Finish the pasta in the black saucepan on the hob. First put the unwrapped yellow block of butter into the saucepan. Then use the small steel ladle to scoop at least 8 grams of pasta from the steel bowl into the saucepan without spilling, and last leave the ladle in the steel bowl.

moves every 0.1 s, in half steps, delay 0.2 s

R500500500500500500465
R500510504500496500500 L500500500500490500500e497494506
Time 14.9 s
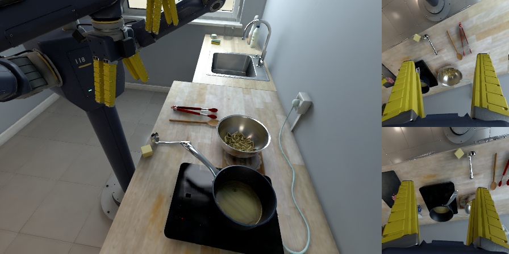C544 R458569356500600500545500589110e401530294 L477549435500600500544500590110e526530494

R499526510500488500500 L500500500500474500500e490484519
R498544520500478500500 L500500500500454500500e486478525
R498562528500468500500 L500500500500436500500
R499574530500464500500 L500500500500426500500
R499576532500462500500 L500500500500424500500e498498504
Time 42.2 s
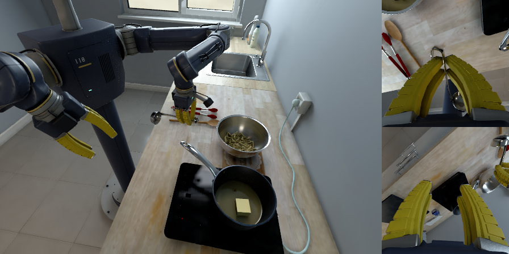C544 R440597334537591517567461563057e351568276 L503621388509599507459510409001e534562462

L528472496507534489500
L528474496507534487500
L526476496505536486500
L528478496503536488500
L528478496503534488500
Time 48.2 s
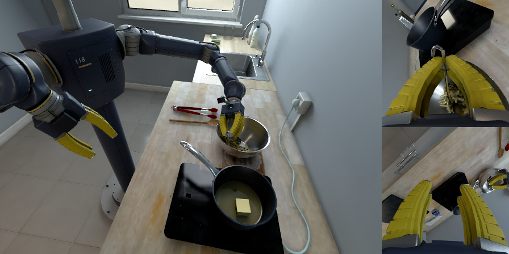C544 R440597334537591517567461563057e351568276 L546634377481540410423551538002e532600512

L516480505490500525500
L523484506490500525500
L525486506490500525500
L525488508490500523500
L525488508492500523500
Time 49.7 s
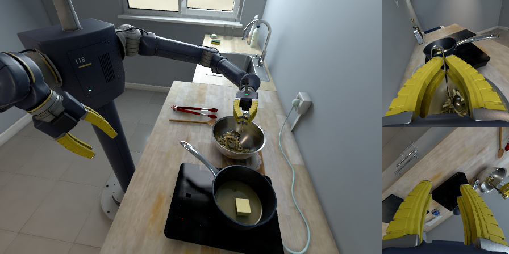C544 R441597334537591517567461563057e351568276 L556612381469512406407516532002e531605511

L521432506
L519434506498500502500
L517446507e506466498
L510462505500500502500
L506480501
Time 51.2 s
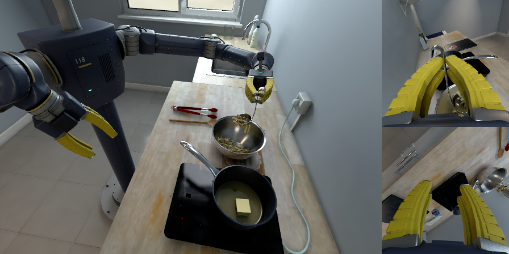C544 R440597334537591517567461563057e351568276 L563588380469511406406514533002e534592508

L491466441
L491474437500500500500
L492484432
L492494426
L490496427
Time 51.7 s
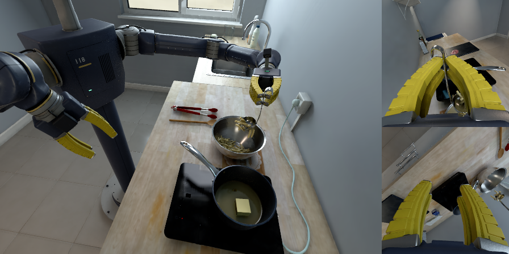C544 R440597334537591517567461563057e351568276 L561579365467511406407514534002e537588494

L488498425
L490500425e496488430
L490500425500500498500
L490498425
L489498423502498498500
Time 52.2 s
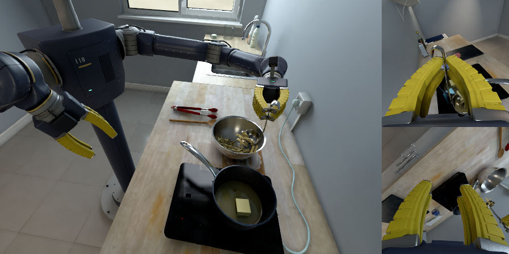C544 R440597334537591517567461563057e351568276 L558579345467511406407514534002e537586475

L490498425
L490498425
L490500425
L490498425
L490498425502498498500
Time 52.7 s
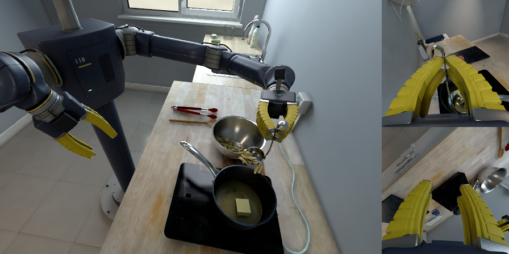C544 R440597334537591517567461563057e351568276 L555578324467512406407515534002e533584454

L488502429503498494500
L483508437505498490500
L476516456508500481500
L470524472512500473500
L466530481515498469500
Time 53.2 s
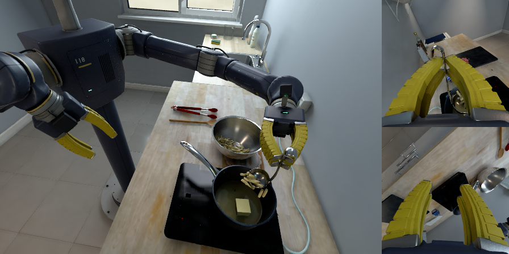C544 R440597334537591517567461563057e351568276 L552579305468515407408518535002e524580432

L464530483517498466500
L464530483517500466500
L465532485517500466500
L465532485517500466500
L465530485517500466500
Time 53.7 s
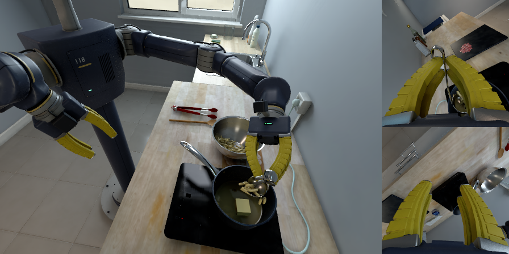C544 R440597334537591517567461563057e351568276 L543587298476535410416539538001e523574431

L467532485517500466500e485448483
L469534485517500466500e480448480
L473536488517500466500e476452476
L479538492517500466500e474454474
L481540494517500466500e469454470
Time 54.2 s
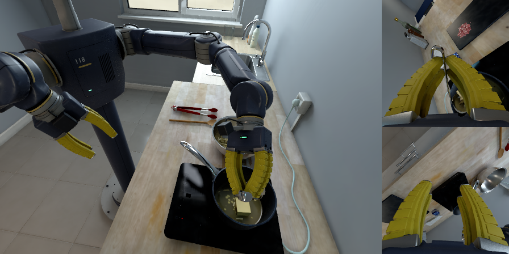C544 R440597334537591517567461563057e351568276 L534596294490554416431557545001e520562428

L483542491517500466500e465456467
L481542492517500464500
L481542492517500464500
L483540491517498466500
L483540491517498466500e448474452
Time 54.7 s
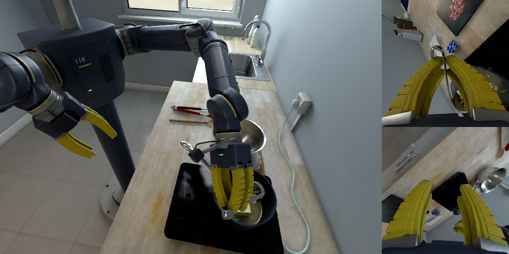C544 R440597334537591517567461563057e351568276 L528607292509566426451568555001e512551420

L483540493517498466500e454490456
L483540493517500466500e460504459
L483540491517500464500e464516459
L483540491517498466500e467524461
L485532493514498473500e469520466
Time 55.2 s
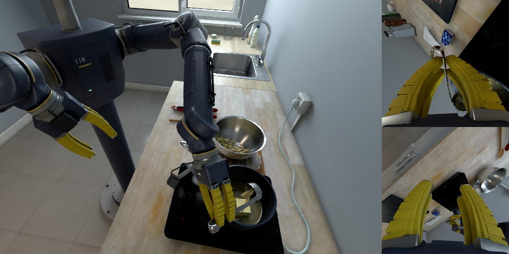C544 R440597334537591517567461563057e351568276 L524618290531571436473571565001e500546408

L490524495508500481500e476514476
L494512497505500490500e487508487
hold
hold
hold
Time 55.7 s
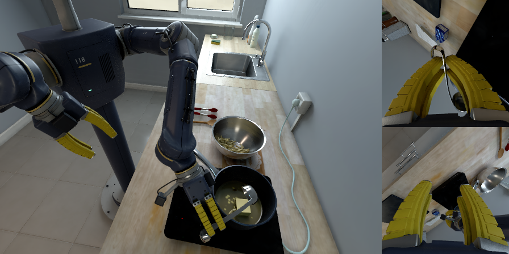C544 R440597334537591517567461563057e351568276 L521626288546569444488568572001e493551401

hold
hold
hold
hold
hold
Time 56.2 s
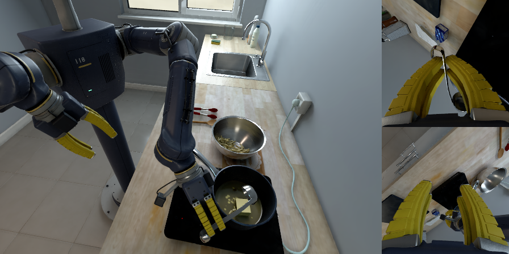C544 R440597334537591517567461563057e351568276 L521625288546569444488568573001e493551401

hold
hold
hold
hold
L503484514498500502500e517492517
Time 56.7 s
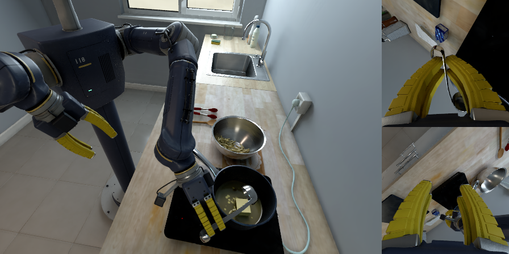C544 R440597334537591517567461563057e351568276 L521625288546569444488568573001e493551401

L510466527496498504500e535482535
L520446542495496510500
L523436556495494514500
L526436568493494517500
L531446578494492519500
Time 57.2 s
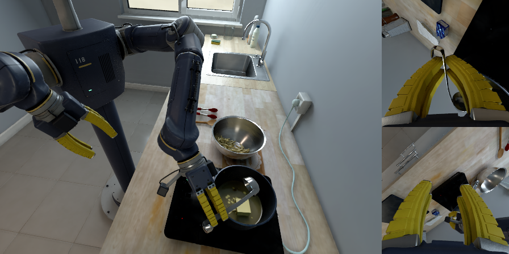C544 R440597334537591517567461563057e351568276 L523619293545569443484569571001e499547408

L535456583492490521500
L535462587492490521500
L536472589490492521500
L535482587490492521500
L530492574491492517500
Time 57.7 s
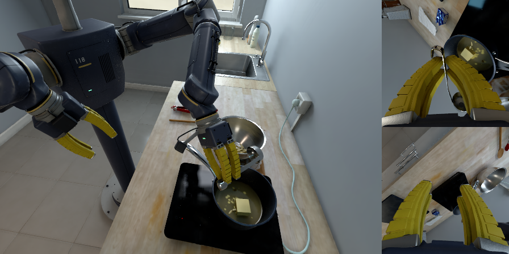C544 R440597334537591517567461563057e351568276 L531605314537571441467570563001e513535431

L520498552495494512500
L510502525
hold
hold
hold
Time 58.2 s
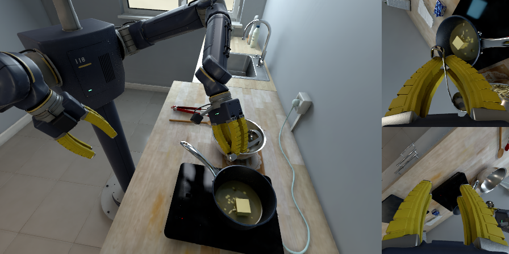C544 R440597334537591517567461563057e351568276 L538602331531572438454569556001e523535450

L508498521496498504500
L518498547493496511500
L530500574489492517500e529512588
L538502591488490521500e533520608
L540506599486490521500e532530620
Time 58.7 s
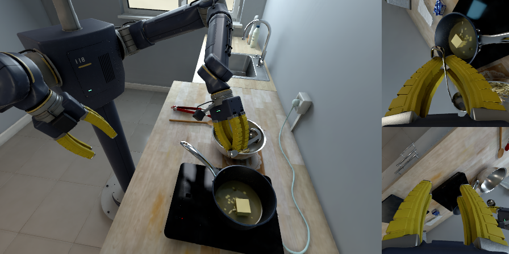C544 R440597334537591517567461563057e351568276 L540602335530571436451569553001e525536456

L541514601486490521500e526540620
L540522599486490521500e520546617
L538530593486490519500e513550609
L530544574489492515500
L520562550493494511500
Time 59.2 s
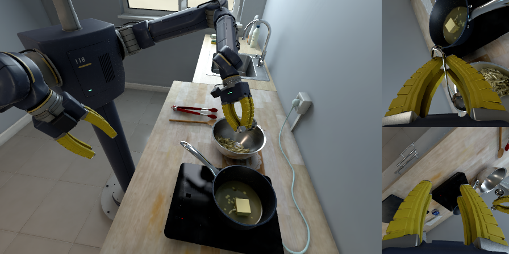C544 R440597334537591517567461563057e351568276 L550605361523567430433563539001e533545487

L510580523
L505592510
L504586504500500500500
L504572504e506546498
L504560506e504536498
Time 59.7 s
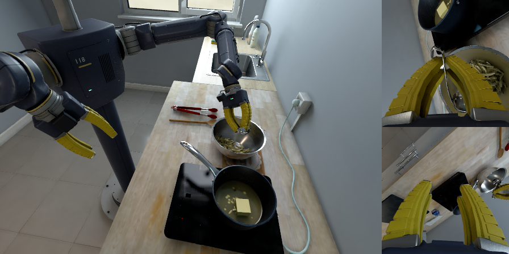C544 R440597334537591517567461563057e351568276 L555623373521565427426560532001e535561499

L502552504502500498500e504532496
L498538498504500496500e503524492
L493528493505500494500e503516484
L489522489507500493500
L489520489507500491500
